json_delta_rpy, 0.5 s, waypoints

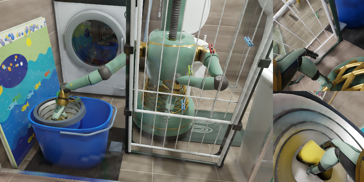R 363 -530 178, 1 20 -98, 86 -50 -10, 63, tips 12 1 105, 18 77 106, 4 77 106. L 222 0 229, -35 -6 -93, -94 8 35, 81, tips 13 10 103, 18 -89 104, 3 -89 105. Camera 1219 -108 895, -88 -5 -48, -9 99 5

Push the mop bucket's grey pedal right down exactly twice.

{"right": {"position": {"x": -1.7, "y": -2.3, "z": 21.0}, "rotation": {"roll": -0.2, "pitch": -0.5, "yaw": 0.3}, "grip": 0.87, "thumb": {"thumb_x": 0.8, "thumb_y": -3.7, "thumb_z": -0.8}, "index": {"index_x": 0.0, "index_y": 3.8, "index_z": -0.9}, "middle": {"middle_x": 0.0, "middle_y": 3.9, "middle_z": -0.9}}, "left": {"position": {"x": -0.1, "y": 0.0, "z": 0.0}}}
